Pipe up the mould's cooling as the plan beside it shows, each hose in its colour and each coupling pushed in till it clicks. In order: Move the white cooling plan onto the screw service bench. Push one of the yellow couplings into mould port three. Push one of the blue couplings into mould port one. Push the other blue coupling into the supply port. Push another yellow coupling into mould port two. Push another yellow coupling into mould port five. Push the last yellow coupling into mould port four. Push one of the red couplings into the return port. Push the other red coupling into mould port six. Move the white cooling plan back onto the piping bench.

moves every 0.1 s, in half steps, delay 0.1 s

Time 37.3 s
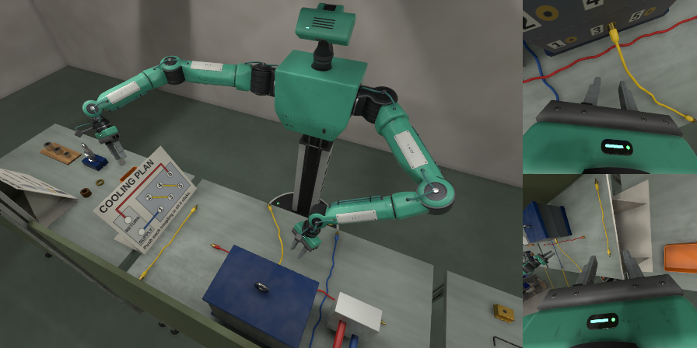C548 R341698454533584456421550536050e394643540 L529760376465591481452500588035e630665381

L545504526500566500500e527456501
L545504526500566500500e521462502
L544504524500566500500e532482507
L545506526500566500500e531500510
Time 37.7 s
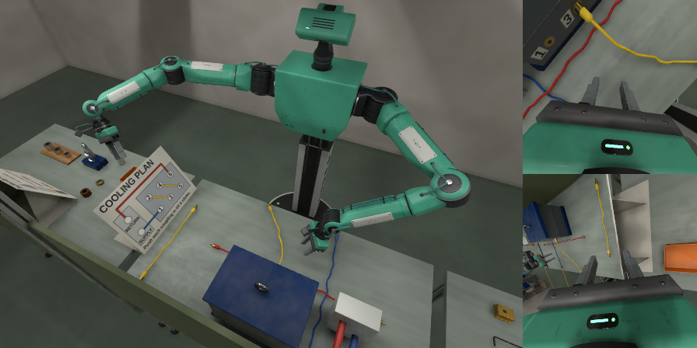C548 R341698454533584456421550536050e394643540 L538762382460592499499500600040e637659382

L547504525500566500500e524500509
L545504526500566500504
L545504526499566498500
L546506528499568498500
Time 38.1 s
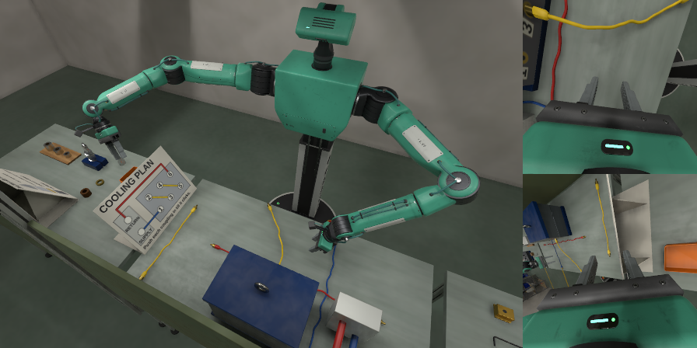C548 R341698454533584456421550536050e394643540 L548763387465592518546500589044e643659384

L545506526498566501500e506510504
L545506526498566501500e503504501
L547506525498568501500e500504500
L547506525499568498505e495504498
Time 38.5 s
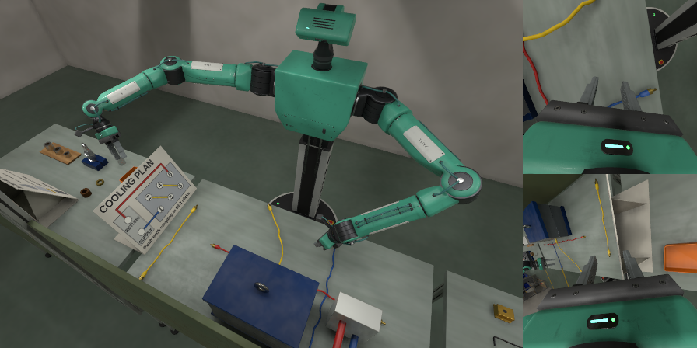C548 R341698454533584456421550536050e394643540 L557764392478592532583501556044e644660384

L544508524499566498500e489504496
L544510524498566501497e489504496
L544512524498564501500e487502495
L544512524500562500500e484502494
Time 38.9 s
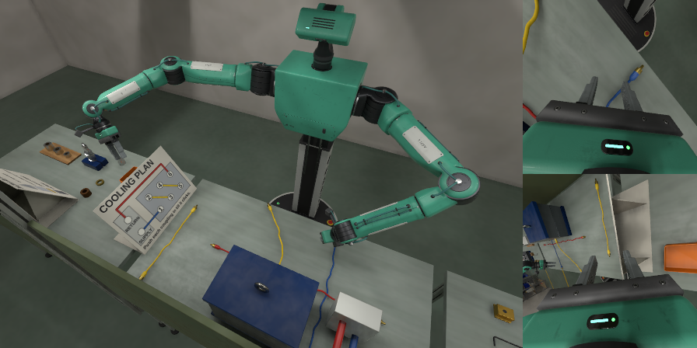C548 R341698454533584456421550536050e394643540 L566767397495593538599501511046e643660384

L544512524500558500500e493512499
L545516526498552501500e507524506
L545518526498536501500e515520509
L547520525500522500500
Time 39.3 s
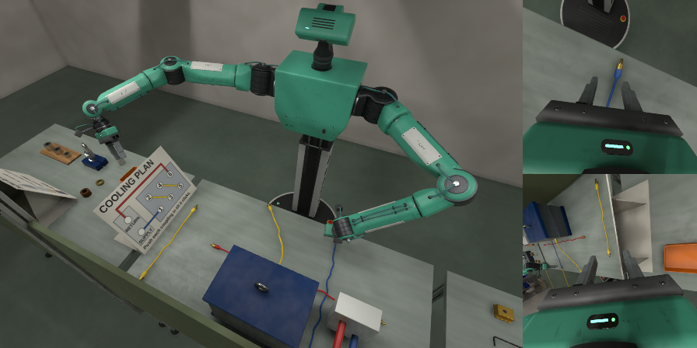C548 R341698454533584456421550536050e394643540 L575770402509593536597500474046e644663385

L534514517500510500500
L516508510
L503500503
hold
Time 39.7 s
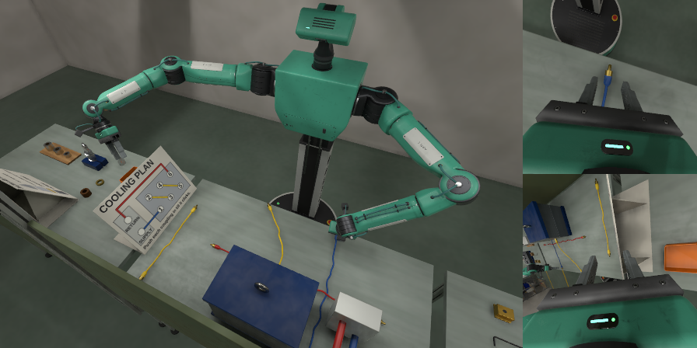C548 R341698454533584456421550536050e394643539 L579772405511593536595500470046e646664386

hold
L502512504
L502532505500500500494
L502542508
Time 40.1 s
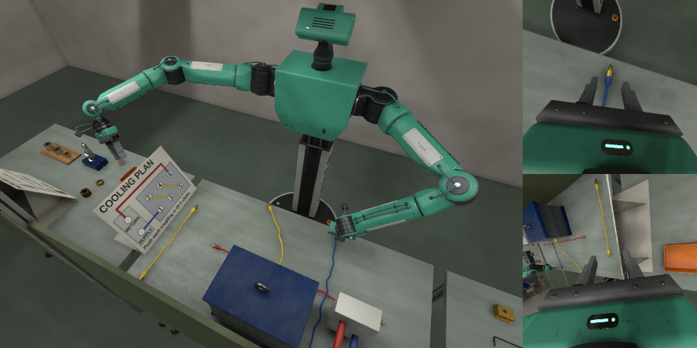C548 R341698455533584456421550536050e394643540 L579775405511593536595500470046e645666386

L502542508500500500489
L501534506
L502524505
L503514503e499514503
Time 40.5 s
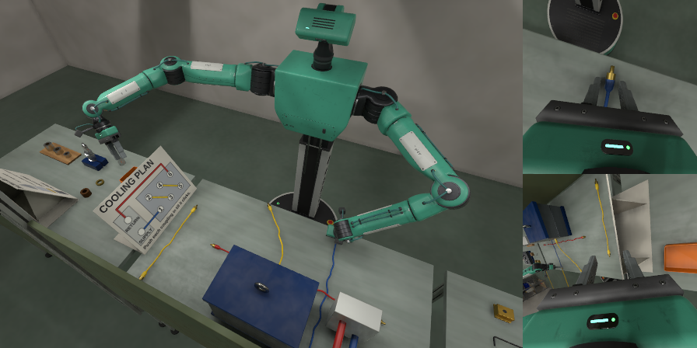C548 R341698454533584456421550536050e394643539 L579783406512593536595500470035e643671386

Le501508502
hold
L501498502500500500466
hold
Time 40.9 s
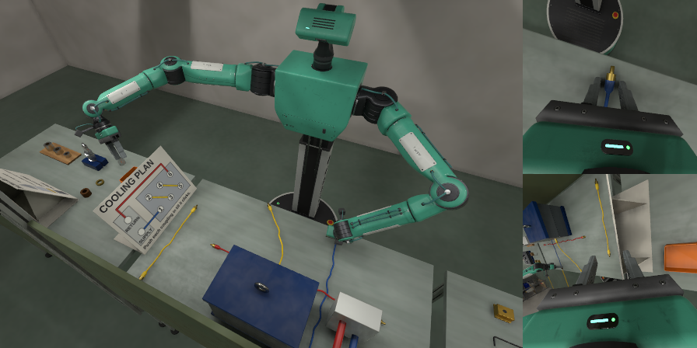C548 R341698454533584456421550536050e394643540 L579784406511593536595500470026e643672386

hold
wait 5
L503500503
L505500502
hold
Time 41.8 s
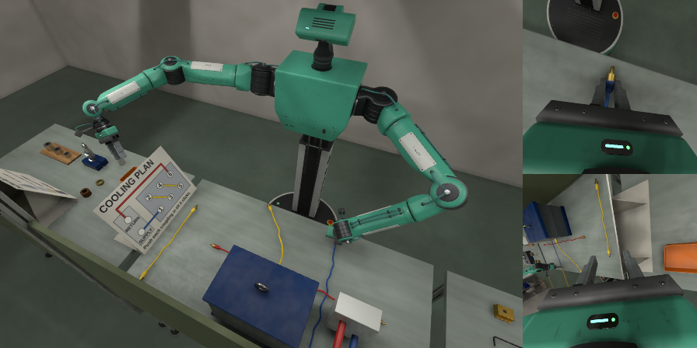C548 R341698454533584456421550536050e394643540 L579784407512593536595500470017e643672386

hold
L505494502
L519468507
L534436513
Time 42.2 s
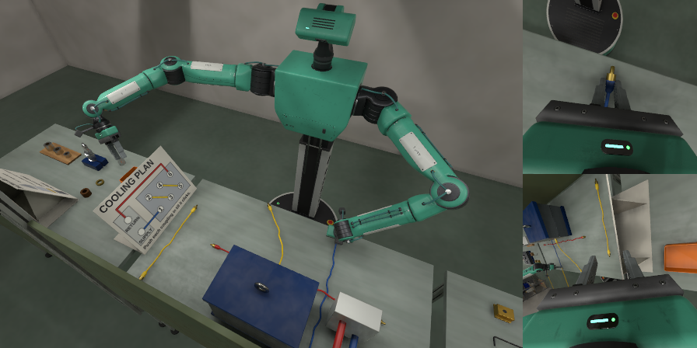C548 R341698454533584456421550536050e394643540 L581781407512593536595500470017e645670387

L551408516500498500500
L563392517500494500500
L569386517500490500500e601438557
L573386515502488499500e606444573
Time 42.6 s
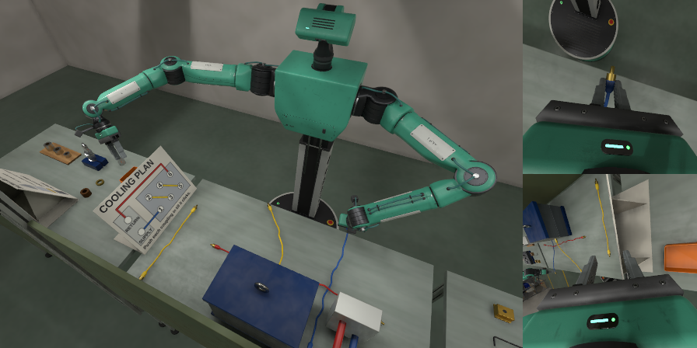C548 R341697455533584456421550536050e394643540 L593760410509593535596500474017e665658396

L572388513502486499500e605454586
L573388511502484499500
L571386507502484499500
L568384500502484499500
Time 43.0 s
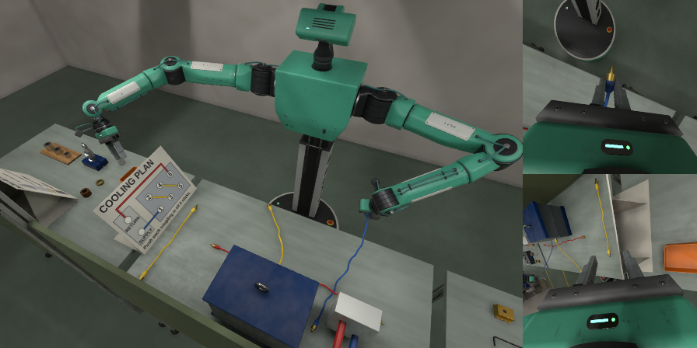C548 R341698454533584456421550536050e394643539 L608735412505593536599501485017e688651418

L558382487502480499500
L549380473501472497500
L539384460501454497500
L530390451502438499500
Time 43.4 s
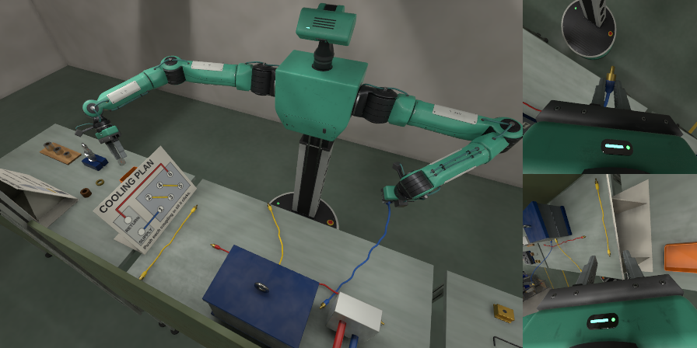C548 R341697454533584456421550536050e394643539 L618710407497593537600500508017e698652436

L521396444502432499500
L511400438502430499500
L506402431500430500500
L503404428500430500500
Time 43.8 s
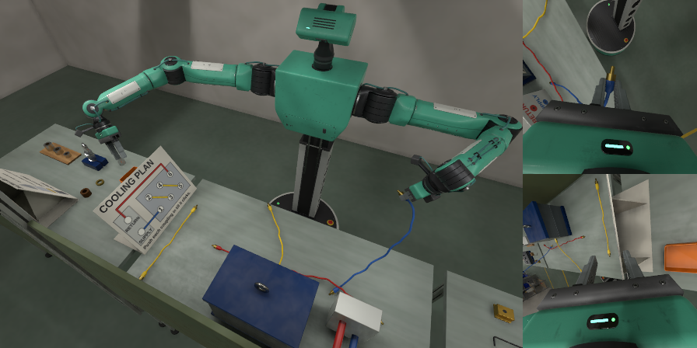C548 R341697454533584456421550536050e394643539 L621689394479593531583500556017e700653439

L502408431500432500500
L501414434500436500500
L501422440500446500500
L500432452500458500500
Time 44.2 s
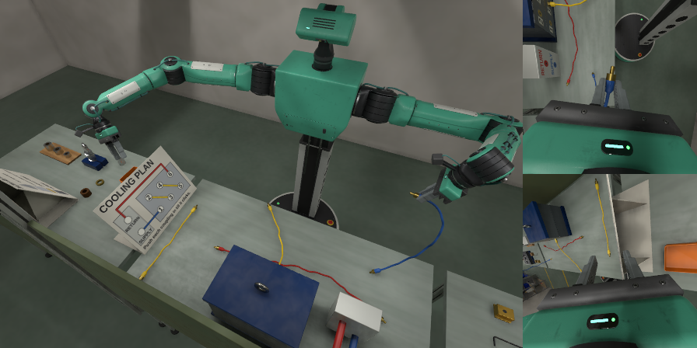C548 R341697454533584456421550536050e394643539 L621671380467593519549500587017e698650435

L501460473500474500500
L501486493
hold
hold
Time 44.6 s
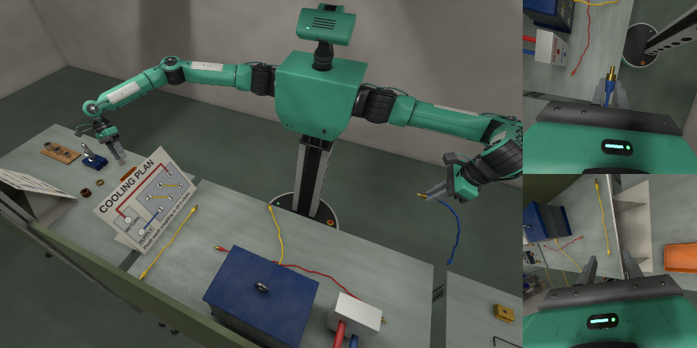C548 R341697454533584456421550536050e394643539 L621666376465593515538500592017e697649433

hold
hold
L501500502
L501500502
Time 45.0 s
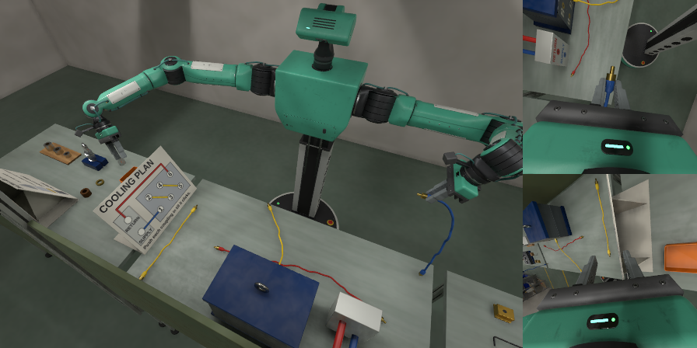C548 R341697454533584456421550536050e394643539 L621666376465593515539500592017e697649433

hold
hold
hold
hold
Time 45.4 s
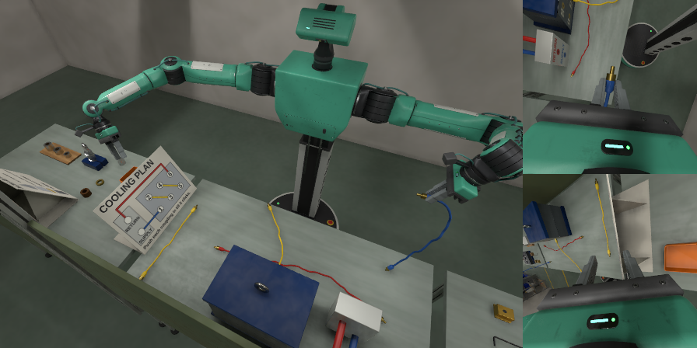C548 R341697454533584456421550536050e394643539 L621666376465593515539500592017e697649433

hold
hold
hold
hold
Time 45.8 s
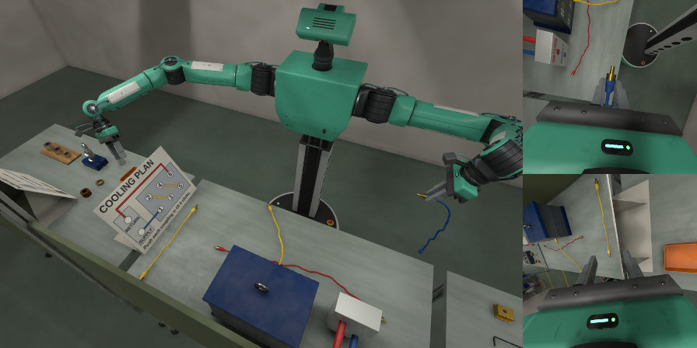C548 R341697454533584456421550536050e394643539 L621666376465593515539500592017e697649433

hold
hold
hold
hold
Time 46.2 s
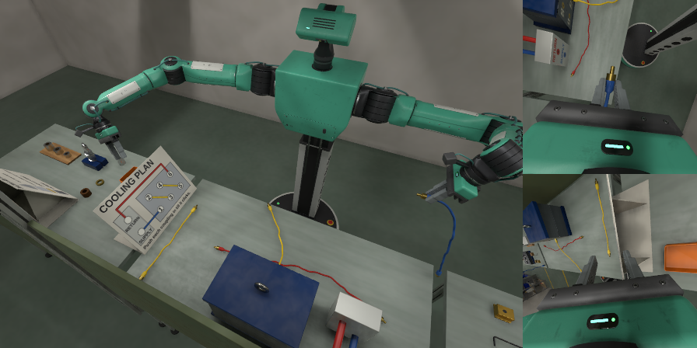C548 R341697454533584456421550536050e394643539 L621666376465593515539500592017e697649433

hold
hold
hold
hold
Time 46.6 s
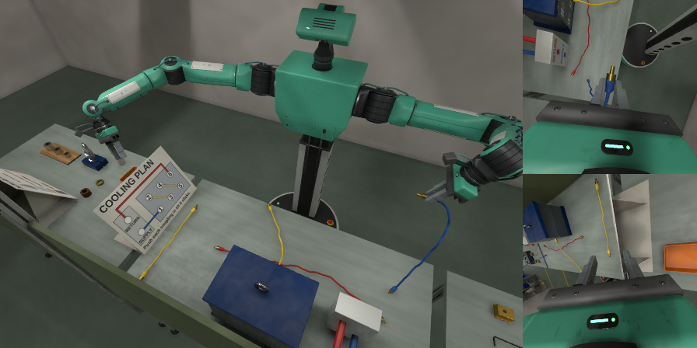C548 R341697454533584456421550536050e394643539 L621666376465593515539500592017e697649433

hold
hold
hold
hold
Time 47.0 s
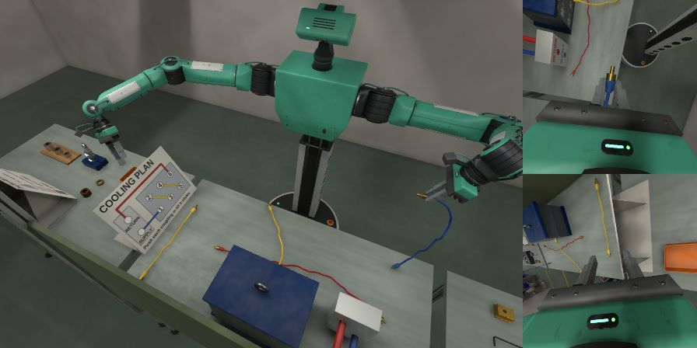C548 R341697454533584456421550536050e394643539 L621666376465593515539500592017e697649433

hold
hold
hold
hold
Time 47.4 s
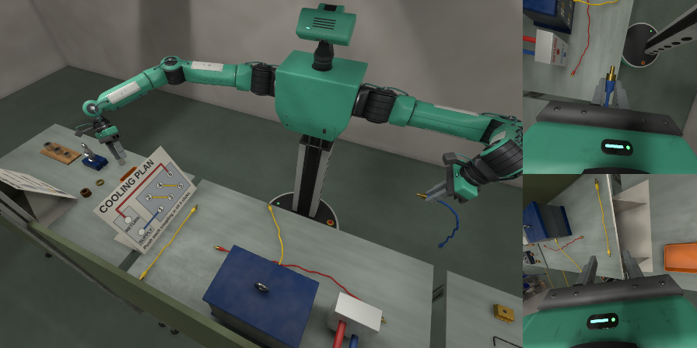C548 R341697454533584456421550536050e394643539 L621666376465593515539500592017e697649433

hold
hold
hold
hold
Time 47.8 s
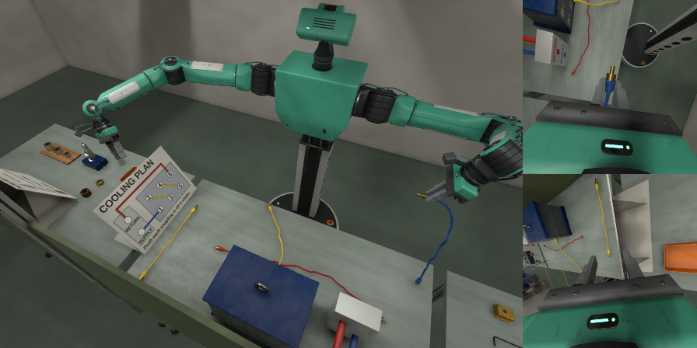C548 R341697454533584456421550536050e394643539 L621666376465593515539500592017e697649433

hold
hold
hold
hold
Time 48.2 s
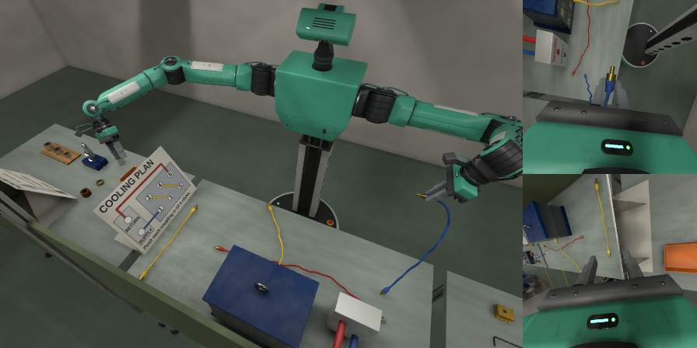C548 R341697454533584456421550536050e394643539 L621666376465593515539500592017e697649433

hold
hold
hold
hold
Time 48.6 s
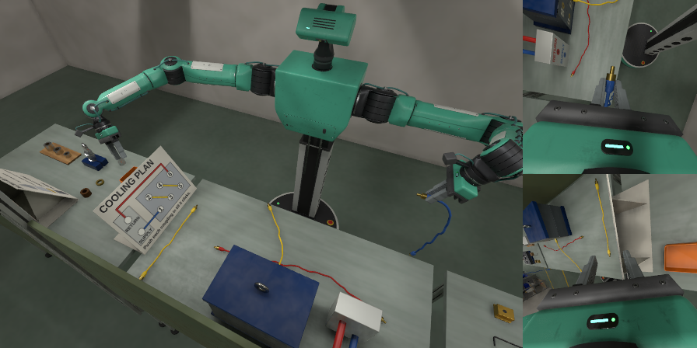C548 R341697454533584456421550536050e394643539 L621666376465593515539500592017e697649433

hold
hold
hold
hold
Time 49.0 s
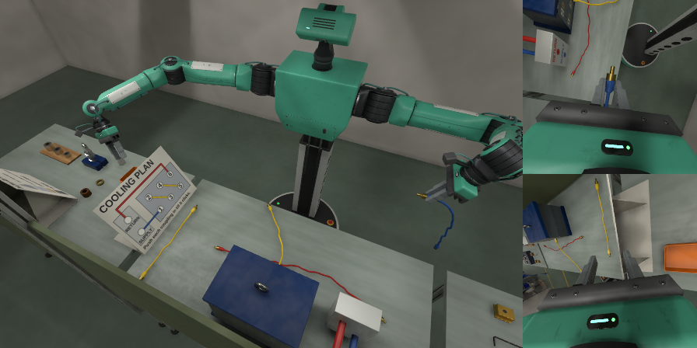C548 R341697454533584456421550536050e394643539 L621666376465593515539500592017e697649433

hold
hold
hold
hold
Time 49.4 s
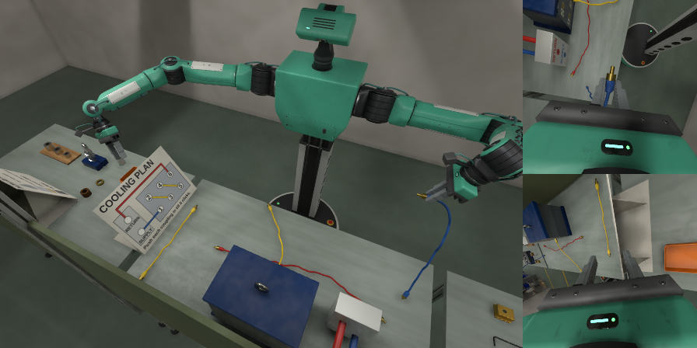C548 R341697454533584456421550536050e394643539 L621666376465593515539500592017e697649433

hold
hold
hold
hold
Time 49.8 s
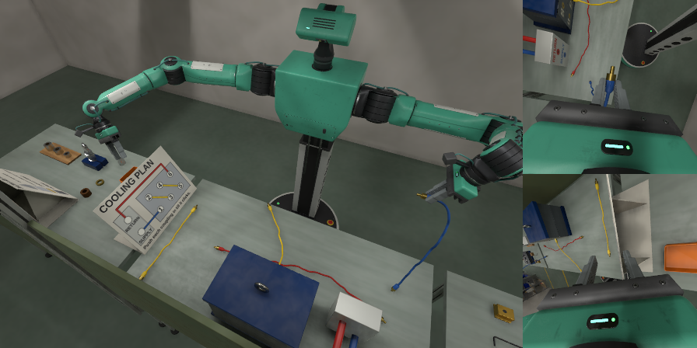C548 R341697454533584456421550536050e394643539 L621666376465593515539500592017e697649433

hold
hold
hold
hold
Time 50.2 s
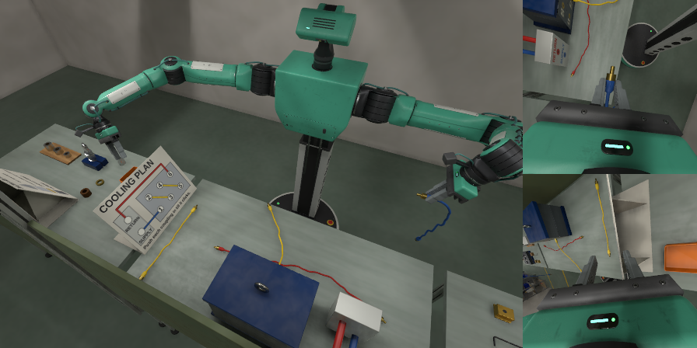C548 R341697454533584456421550536050e394643539 L621666376465593515539500592017e697649433

hold
hold
hold
hold
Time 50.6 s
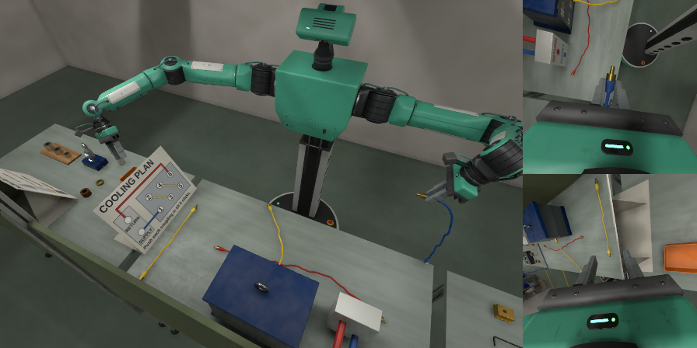C548 R341697454533584456421550536050e394643539 L621666376465593515539500592017e697649433

hold
hold
hold
hold
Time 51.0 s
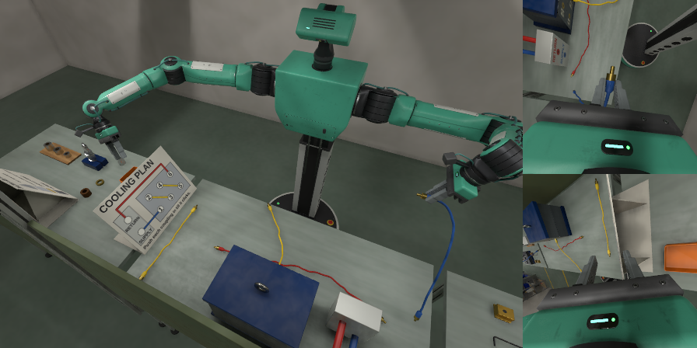C548 R341697454533584456421550536050e394643539 L621666376465593515539500592017e697649433

hold
hold
hold
hold
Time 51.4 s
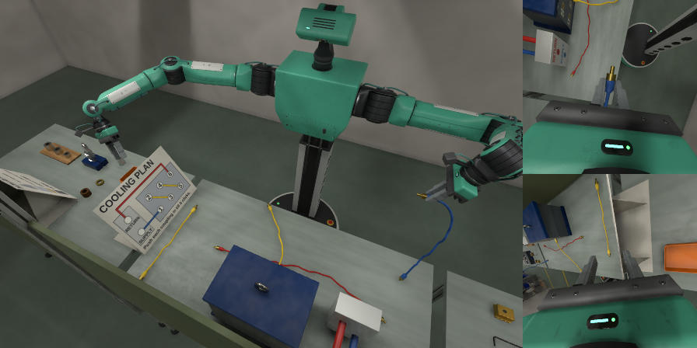C548 R341697454533584456421550536050e394643539 L621666376465593515539500592017e697649433

hold
hold
hold
hold
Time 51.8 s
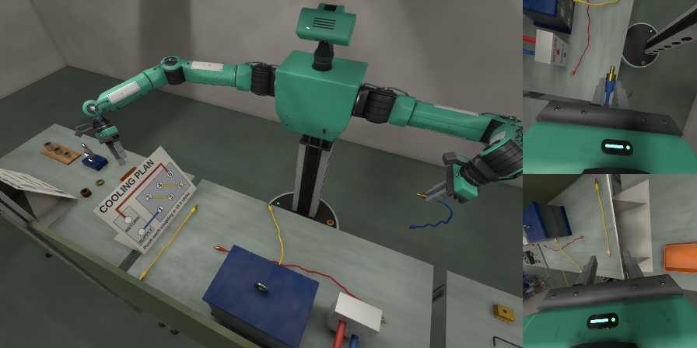C548 R341697454533584456421550536050e394643539 L621666376465593515539500592017e697649433

hold
hold
hold
hold
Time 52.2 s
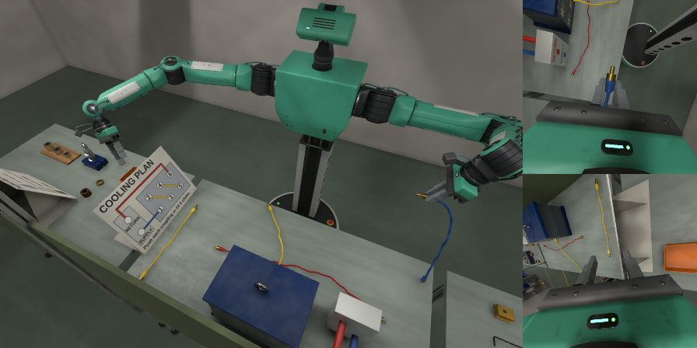C548 R341697454533584456421550536050e394643539 L621666376465593515539500592017e697649433

hold
hold
hold
hold
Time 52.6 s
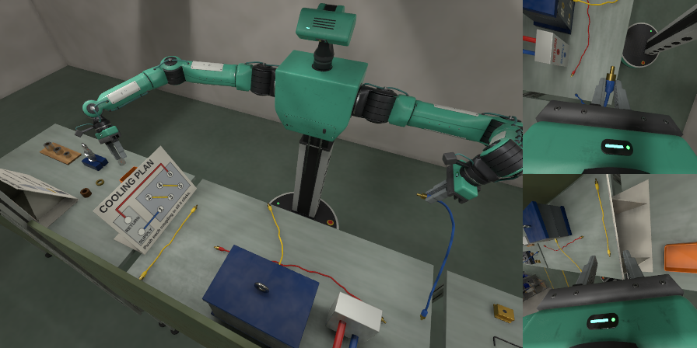C548 R341697454533584456421550536050e394643539 L621666376465593515539500592017e697649433

hold
hold
hold
hold
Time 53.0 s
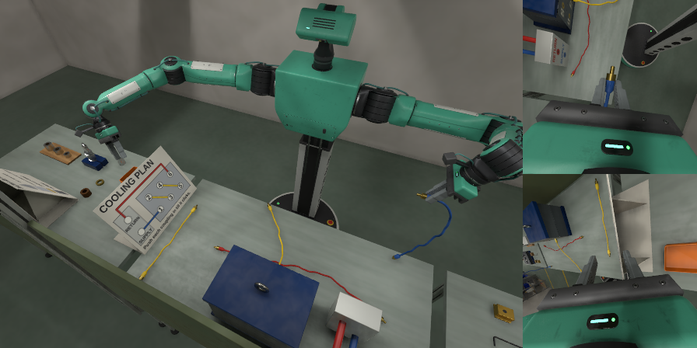C548 R341697454533584456421550536050e394643539 L621666376465593515539500592017e697649433

hold
hold
hold
hold
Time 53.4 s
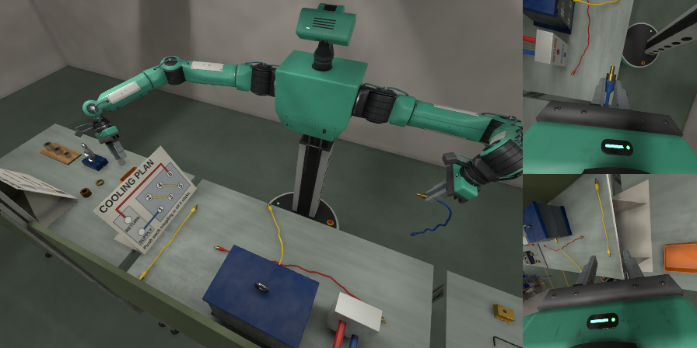C548 R341697454533584456421550536050e394643539 L621666376465593515539500592017e697649433

hold
hold
hold
hold
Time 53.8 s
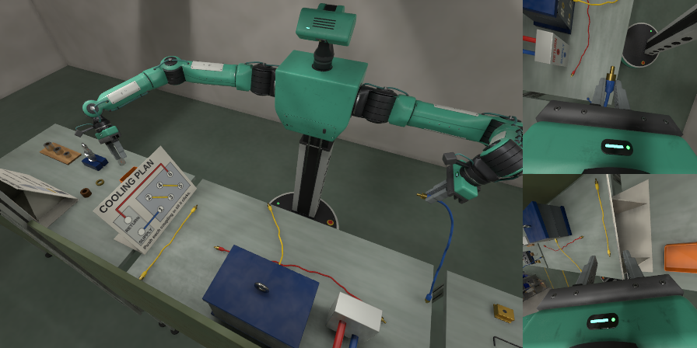C548 R341697454533584456421550536050e394643539 L621666376465593515539500592017e697649433

hold
hold
hold
hold
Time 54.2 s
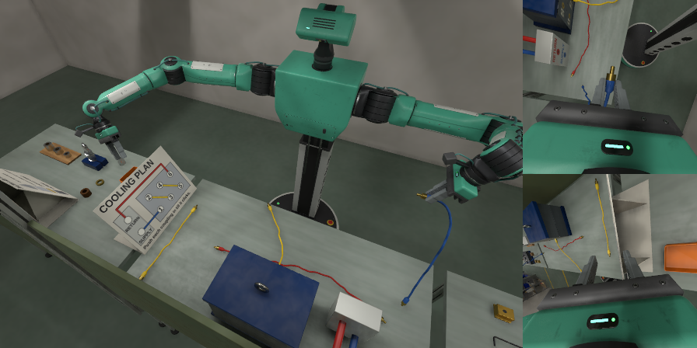C548 R341697454533584456421550536050e394643539 L621666376465593515539500592017e697649433

hold
hold
hold
hold
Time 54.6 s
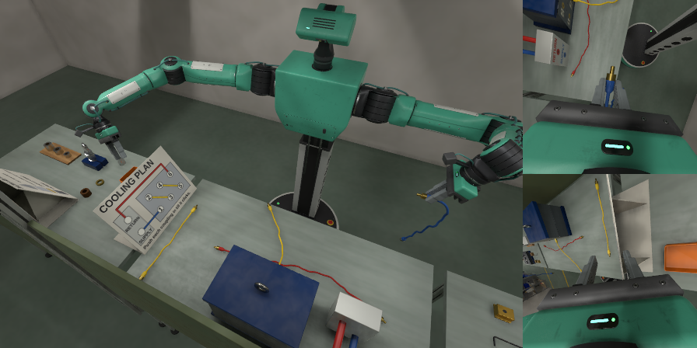C548 R341697454533584456421550536050e394643539 L621666376465593515539500592017e697649433

hold
hold
hold
hold
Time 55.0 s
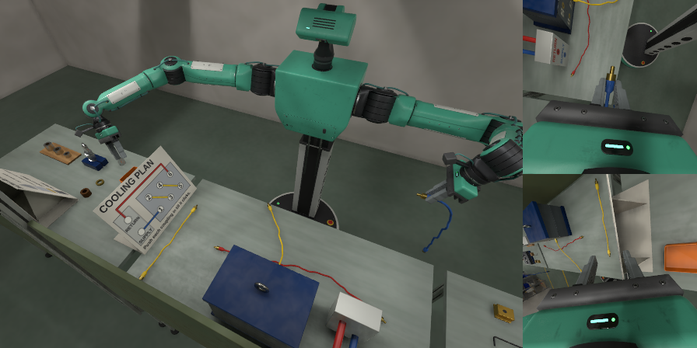C548 R341697454533584456421550536050e394643539 L621666376465593515539500592017e697649433

hold
hold
hold
hold
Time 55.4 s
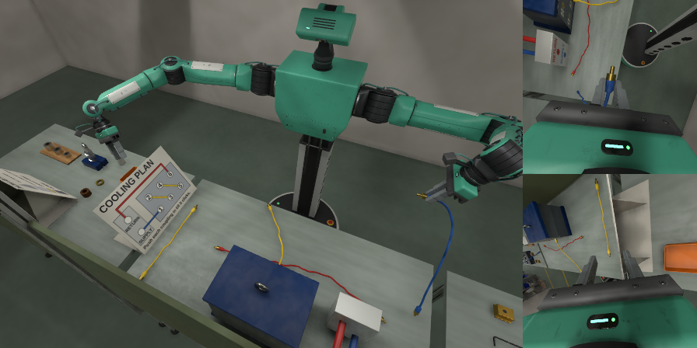C548 R341697454533584456421550536050e394643539 L621666376465593515539500592017e697649433

hold
hold
hold
hold
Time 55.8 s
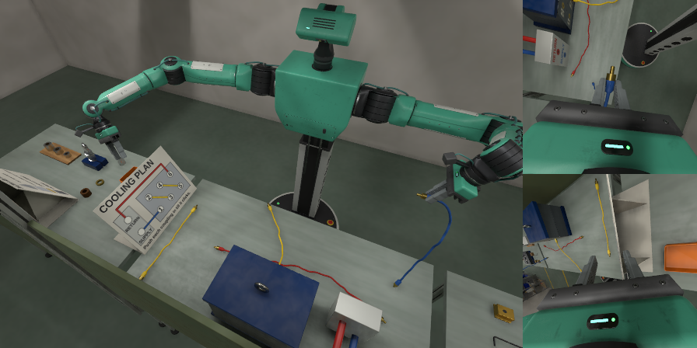C548 R341697454533584456421550536050e394643539 L621666376465593515539500592017e697649433

hold
hold
hold
hold
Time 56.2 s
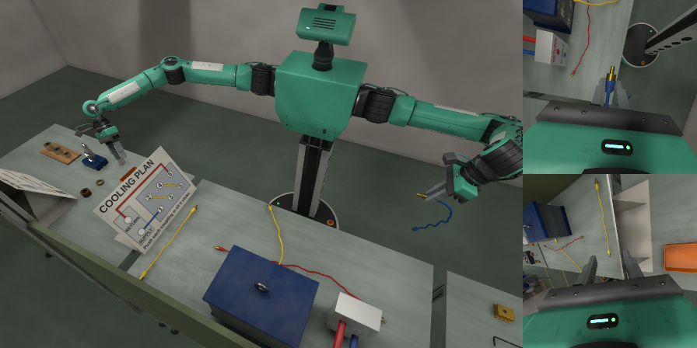C548 R341697454533584456421550536050e394643539 L621666376465593515539500592017e697649433

hold
hold
hold
hold
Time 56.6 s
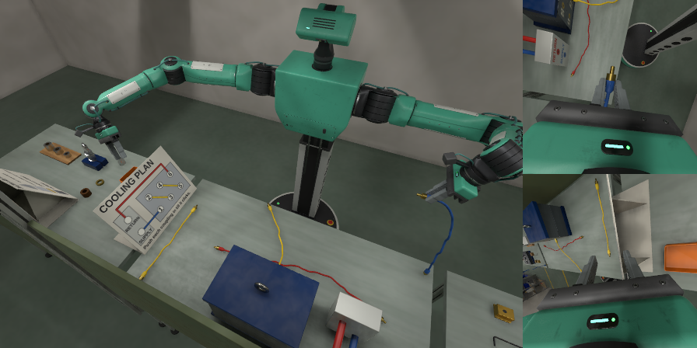C548 R341697454533584456421550536050e394643539 L621666376465593515539500592017e697649433

hold
hold
hold
hold
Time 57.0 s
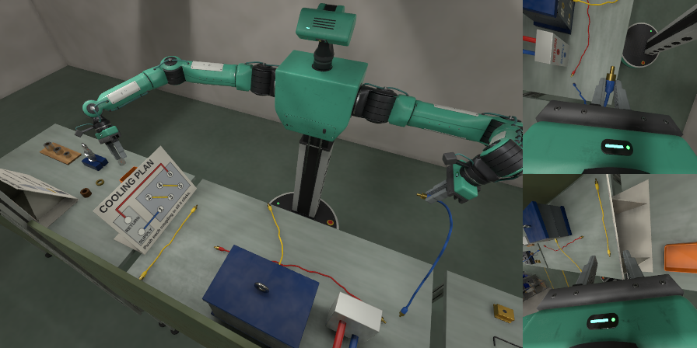C548 R341697454533584456421550536050e394643539 L621666376465593515539500592017e697649433

hold
hold
hold
hold
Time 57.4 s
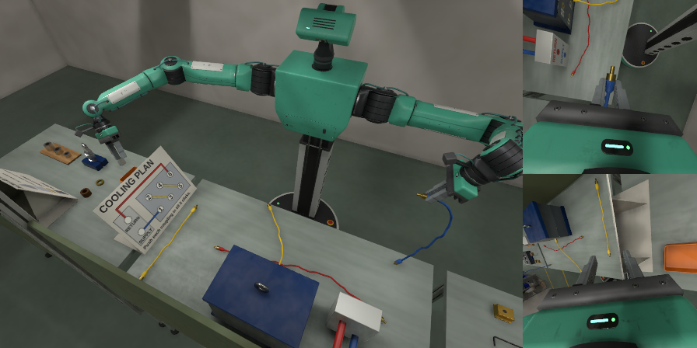C548 R341697454533584456421550536050e394643539 L621666376465593515539500592017e697649433

hold
hold
hold
hold
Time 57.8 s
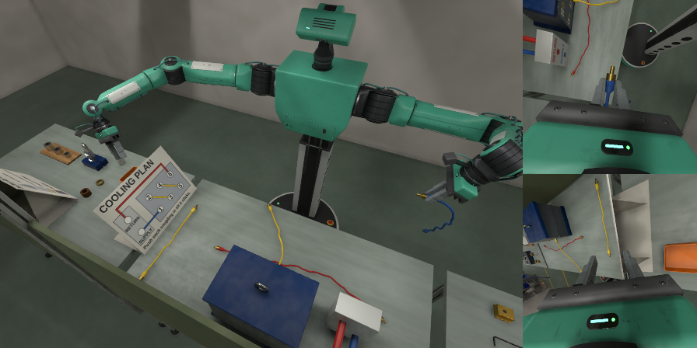C548 R341697454533584456421550536050e394643539 L621666376465593515539500592017e697649433

hold
hold
hold
hold
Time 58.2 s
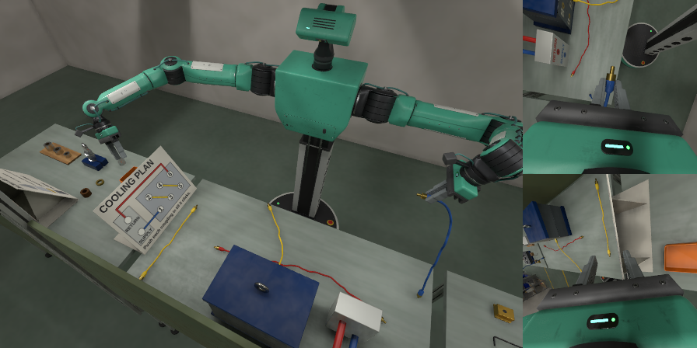C548 R341697454533584456421550536050e394643539 L621666376465593515539500592017e697649433

hold
hold
hold
hold
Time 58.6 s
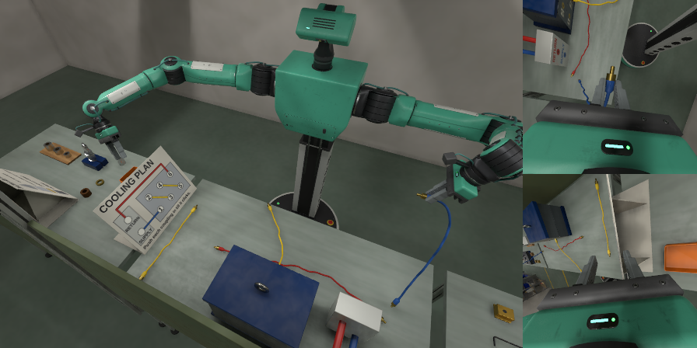C548 R341697454533584456421550536050e394643539 L621666376465593515539500592017e697649433

hold
hold
hold
hold
